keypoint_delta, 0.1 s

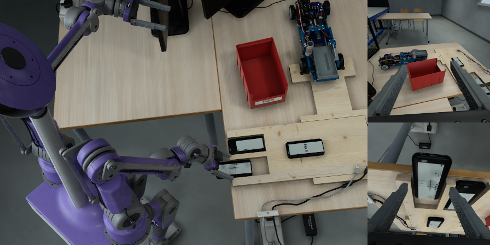R -45 1677 634, 52 85 3, -6 0 100, 77. L -233 1311 1050, 95 27 -17, -14 -11 -98, 80. Camera 1719, -11 89 44, 99 13 0

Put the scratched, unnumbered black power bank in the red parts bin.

R486506500501500495501500504 L500500500
